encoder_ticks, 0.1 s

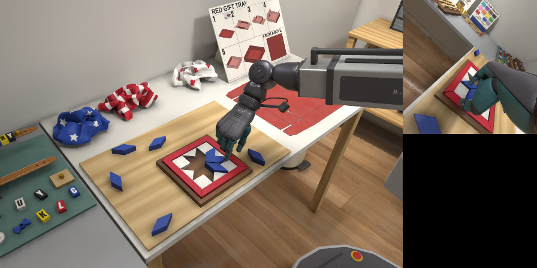R joints -31 76 48 40 -70 -88, 438 372 871, 0 2 -100, -30 95 2, 20, tips 15 20 122, 15 75 123, 6 36 87, -9 31 78, -18 32 70. Torso joints 701. Base. Camera -87 800 1492, 66 -40 -64, -49 -87 4
1693,2908,48,2500,1251,1042,20,15,20,122,15,75,123,6,36,87,-9,31,78,-18,32,70,701,0,0,2048

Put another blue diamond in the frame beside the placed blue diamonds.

1746,2900,41,2495,1169,931,20,15,21,122,14,75,123,6,36,87,-9,31,78,-18,32,71,701,0,0,2048
